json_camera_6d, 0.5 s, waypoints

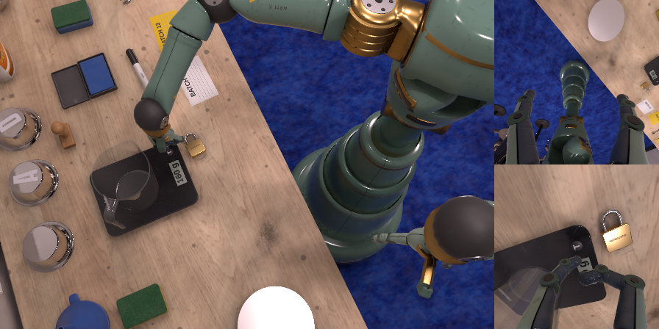R -185 -41 1057, 0 32 95, 99 -14 4, 0, tips 0 0 97, 0 7 71. L 228 121 638, 1 32 95, -93 -34 12, 83, tips 0 50 96, 0 -49 97. Camera 1050, -1 -32 -95
{"right": {"position": [-0.185, -0.041, 1.057], "rotation": [-0.148, -0.936, 0.320, 0.989, -0.141, 0.045], "gripper": 0.000, "thumb": [0.000, 0.000, 0.097], "index": [0.000, 0.007, 0.071]}, "left": {"position": [0.228, 0.121, 0.638], "rotation": [-0.365, 0.884, -0.292, -0.931, -0.344, 0.123], "gripper": 0.083, "thumb": [0.000, 0.050, 0.096], "index": [0.000, -0.049, 0.097]}}

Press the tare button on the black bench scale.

{"right": {"position": [-0.187, -0.030, 1.090], "rotation": [-0.148, -0.939, 0.311, 0.989, -0.142, 0.042], "gripper": 0.000, "thumb": [0.000, 0.000, 0.097], "index": [0.000, 0.007, 0.071]}, "left": {"position": [0.228, 0.121, 0.638], "rotation": [-0.365, 0.884, -0.293, -0.931, -0.344, 0.122], "gripper": 0.083, "thumb": [0.000, 0.050, 0.096], "index": [0.000, -0.049, 0.097]}}
